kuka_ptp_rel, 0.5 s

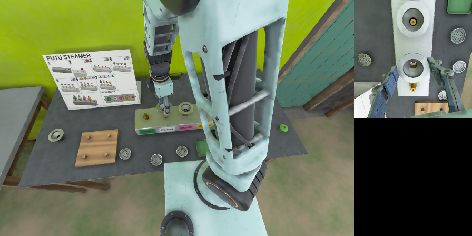R joints -46 19 -24 126 12 37 87, 372 158 979, 0 0 -100, -96 -29 0, 70. Torso joints 411. Base. Head -4 60. Camera -14 130 1530, 50 -4 -87, -8 -100 0

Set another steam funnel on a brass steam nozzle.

PTP_REL {A1 1.06, A2 1.86, A3 0.91, A4 0.65, A5 1.47, A6 -2.37, A7 -1.47}
GRIP(66.8)
